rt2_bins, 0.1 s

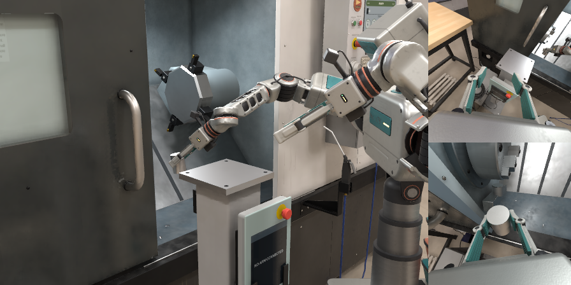R 816 -138 391, 69 -27 -67, -36 -93 1, 49. L 496 509 653, 75 -32 -58, -39 -92 0, 70. Camera 630 1482 885, 3 -97 -25, -100 -3 -2

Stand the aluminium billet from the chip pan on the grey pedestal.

0 124 144 138 128 128 139 185 128 128 128 128 128 128 132
